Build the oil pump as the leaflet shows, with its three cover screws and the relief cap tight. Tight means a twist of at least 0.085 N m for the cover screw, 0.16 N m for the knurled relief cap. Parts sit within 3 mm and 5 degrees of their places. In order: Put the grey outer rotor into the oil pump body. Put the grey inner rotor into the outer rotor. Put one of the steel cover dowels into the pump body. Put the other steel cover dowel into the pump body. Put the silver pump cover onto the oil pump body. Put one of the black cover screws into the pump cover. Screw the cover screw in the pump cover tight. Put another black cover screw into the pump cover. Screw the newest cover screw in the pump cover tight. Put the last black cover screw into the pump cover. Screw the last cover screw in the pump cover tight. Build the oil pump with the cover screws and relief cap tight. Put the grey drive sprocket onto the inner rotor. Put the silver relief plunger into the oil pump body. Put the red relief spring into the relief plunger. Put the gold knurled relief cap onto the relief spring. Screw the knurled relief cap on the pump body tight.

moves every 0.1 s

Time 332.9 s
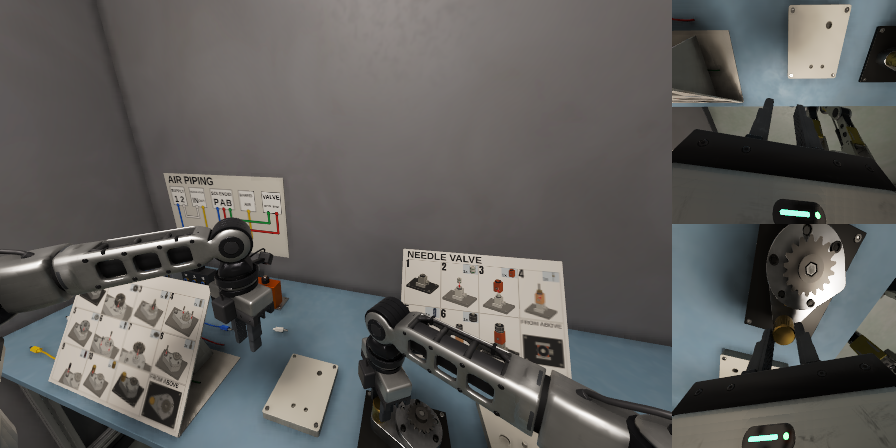C518 R523622328501600500517500402030e569558273 L458588334500600500588500452030e395537301

R500500501500558500500
R500500500500546500500
R500500500500524500500
hold
hold
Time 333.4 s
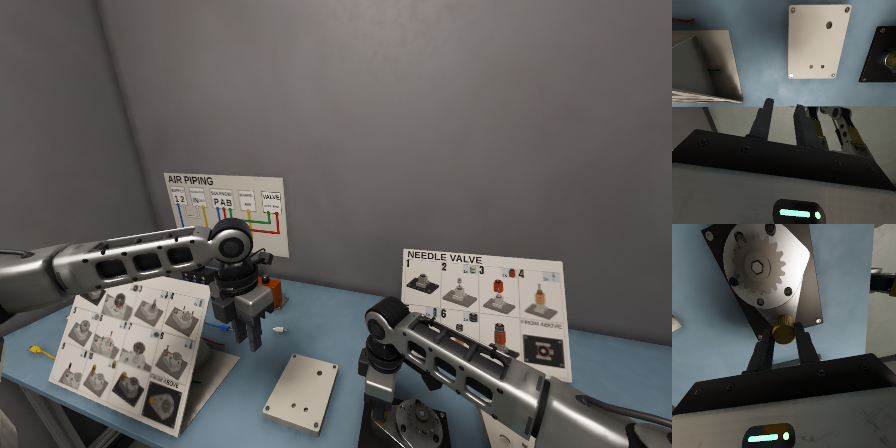C518 R523622328500600500466500406029e568560272 L458588334500600500588500452030e395537301

R500500500500509500500
R500500500500517500500
R501500500500514500500
hold
hold
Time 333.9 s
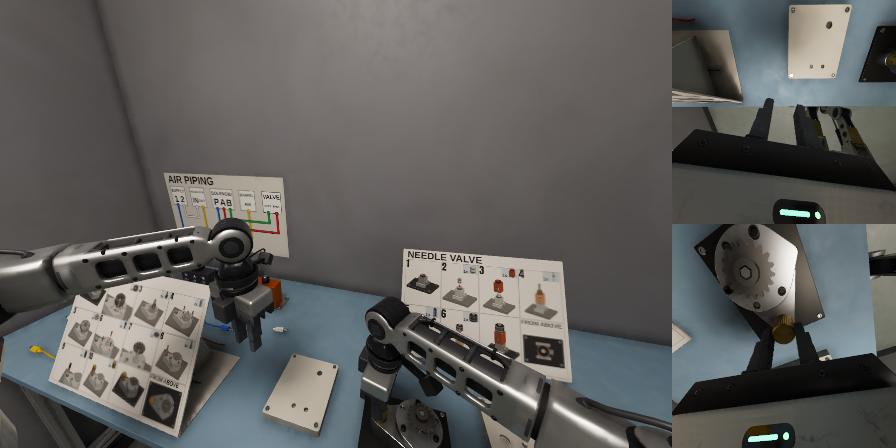C518 R523622328500600500452500412029e568561272 L458588334500600500588500452030e395537301

R501500500500502500514
R501500500500502500510
R500500500500501500500
hold
hold
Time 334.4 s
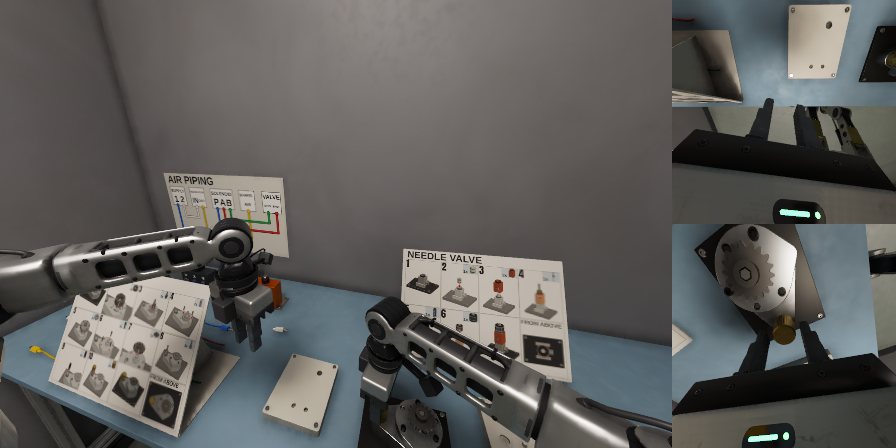C518 R523622328500600500451500413043e568561272 L458588334500600500588500452030e395537301

hold
R500500500500500500506
hold
R500500500500500500507
hold
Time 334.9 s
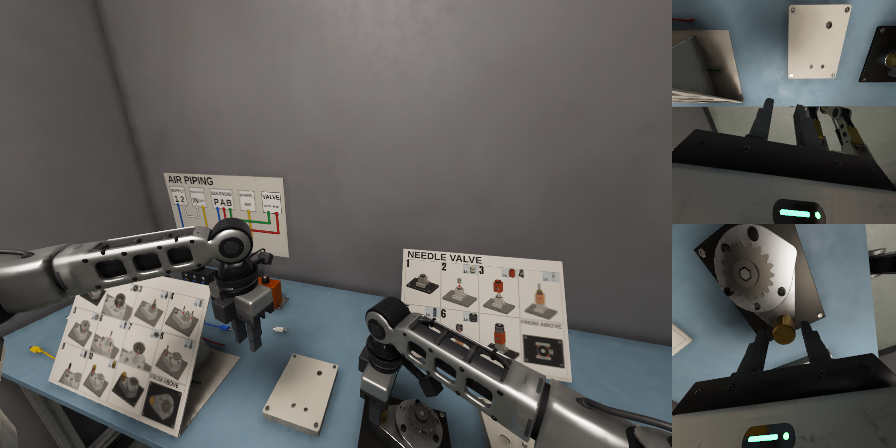C518 R523622328500600500451500413046e568561272 L458588334500600500588500452030e395537301

R500498500
R500490500e503492502
R500480499
R502468497
R506459493500500500524
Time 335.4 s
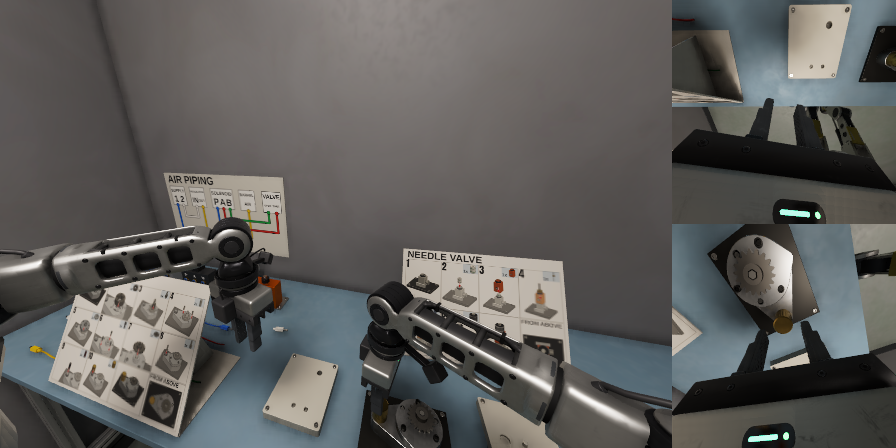C518 R524611327500600500451500413049e571556273 L458588334500600500588500452030e395537301

R513458484
R520462474
R526469468e538488486
R527476465499500500500e536502481
R527479464e525525479
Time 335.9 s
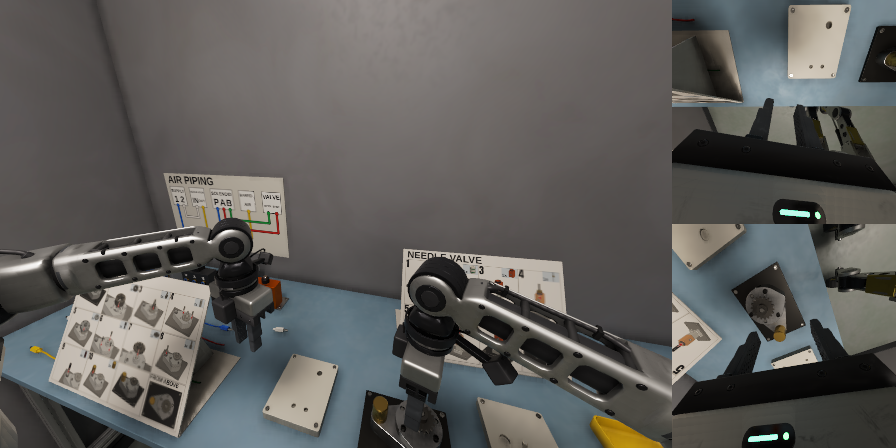C518 R535594312500600501451501413070e588551267 L458588334500600500588500452030e395537301

R526482467e515537479
R521487475e509528484
R515492484e507513490
R507496492
hold
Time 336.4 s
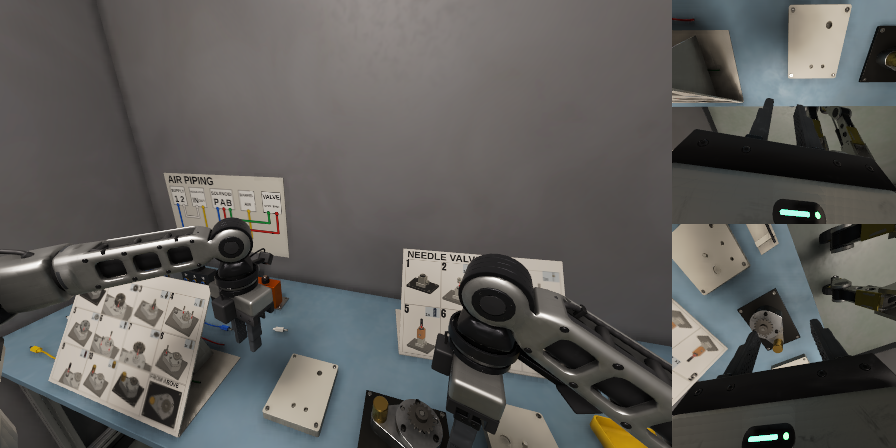C518 R544588303500600500451500413070e594562260 L458588334500600500588500452030e395537301

hold
R500501500
hold
hold
R500500500
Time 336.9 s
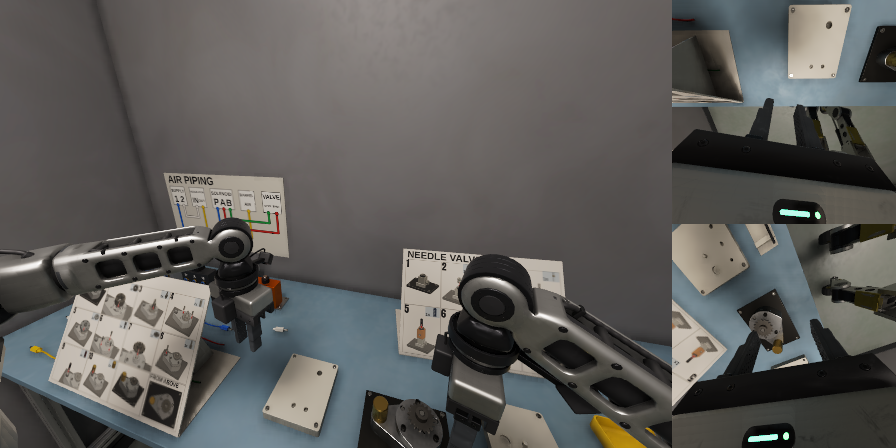C518 R544588303500600500451500413070e594562260 L458588334500600500588500452030e395537301

hold
hold
hold
hold
hold
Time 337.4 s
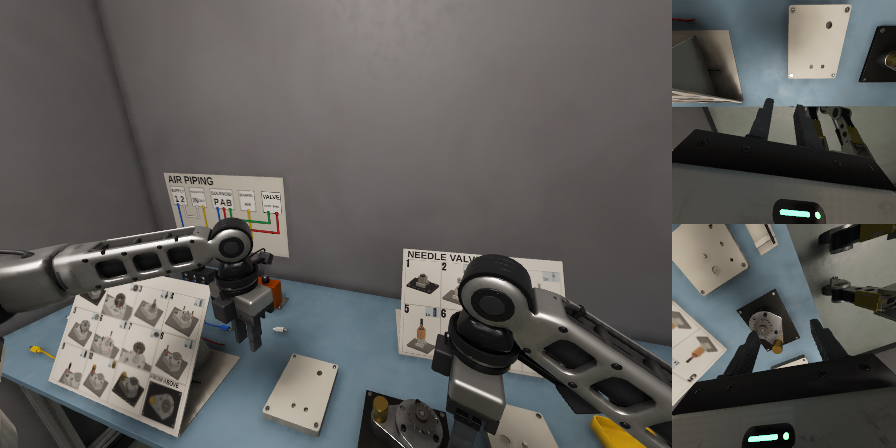C518 R544588303500600500451500413070e594562260 L458588334500600500588500452030e395537301

done
